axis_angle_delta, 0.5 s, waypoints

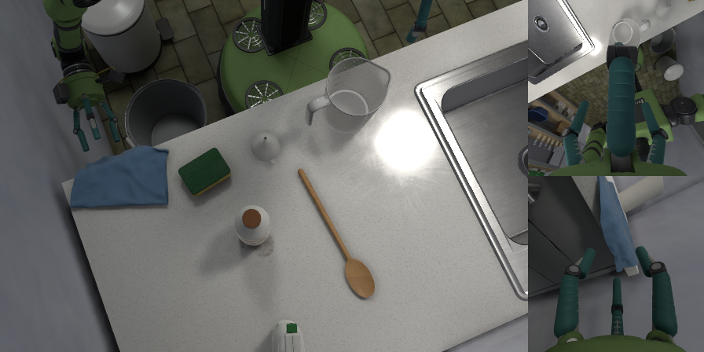R 263 -627 893, 100 -5 -6, 6 12 99, 67. L 409 -61 1323, 0 0 -100, 0 -100 0, 102. Camera 711 -426 2055, -20 8 -98, 39 92 0

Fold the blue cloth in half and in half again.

right position: 0.2 -0.5 -1.3; rotation: 0.81 -0.42 -0.41 8.6
left position: 0.0 0.0 0.0
